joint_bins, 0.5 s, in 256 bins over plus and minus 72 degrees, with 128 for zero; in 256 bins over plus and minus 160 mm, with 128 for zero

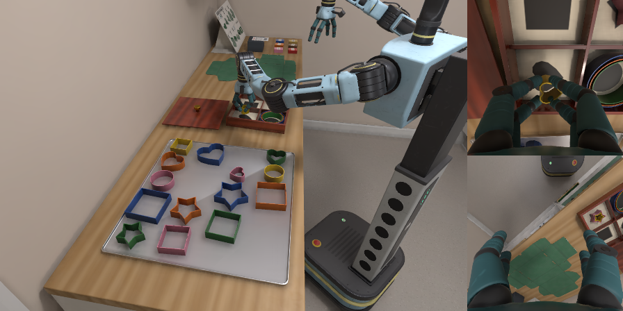R joints 96 30 -68 73 -93 115 134, 540 -180 1161, 0 0 -100, 0 100 0, 112, tips 19 -66 131, 19 66 131, -19 66 131, -19 -66 131. L joints 65 32 -58 63 -117 95 -121, 591 257 919, 0 0 -100, -82 -58 0, 8, tips 18 12 130, 19 -12 129, -19 -11 130, -19 12 130. Torso joints 729. Base. Camera -300 1040 1589, 61 -49 -63, -63 -77 0

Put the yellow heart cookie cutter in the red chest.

128 128 128 128 128 128 128 255 128 128 128 128 128 128 128 128 128 128 128 128 125 127 127 125 127 123 127 0 128 128 128 128 129 127 128 129 127 128 127 128 128 128 128 128
